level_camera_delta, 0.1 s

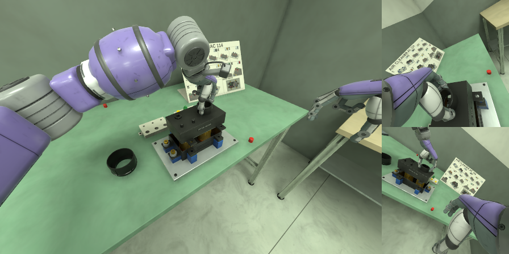R 349 215 252, 0 100 0, -44 0 90, 75, tips 15 2 124, 24 92 125, 6 91 125, -10 40 66. L 49 249 391, -2 100 0, -44 -1 -90, 44, tips 15 -15 125, 24 -73 125, 6 -74 126, -10 -42 56. Base. Head 0 41. Camera 1267, 0 66 75, 100 0 0

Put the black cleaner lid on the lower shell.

R500500500500500500501t500500500i500500500m500500500r500500500 L501501501500499504485t502472494i499512497m500514496r500501501 B500500500
